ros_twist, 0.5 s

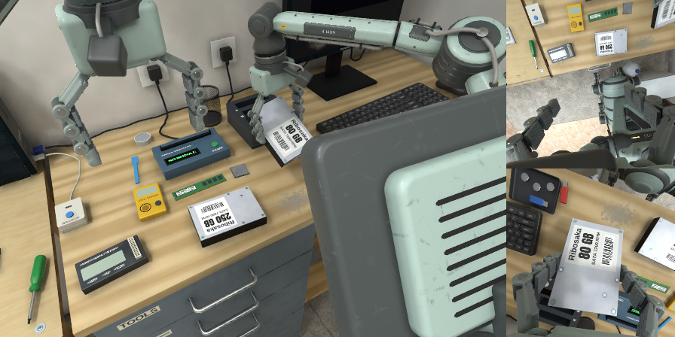R 630 -127 119, -8 -10 -99, -13 99 -9, 101. L 445 184 329, 0 0 -100, 0 -100 0, 116. Camera 97 219 579, 66 -33 -68, -48 -88 -4

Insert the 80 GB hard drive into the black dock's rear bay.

right_twist: {linear: {x: 0.177, y: -0.035, z: 0.081}, angular: {x: 0.07, y: -1.04, z: -0.06}}
right_gripper: {position: 0.088}
left_twist: {linear: {x: 0.000, y: 0.000, z: 0.000}, angular: {x: 0.00, y: 0.00, z: 0.00}}
left_gripper: {position: 0.116}
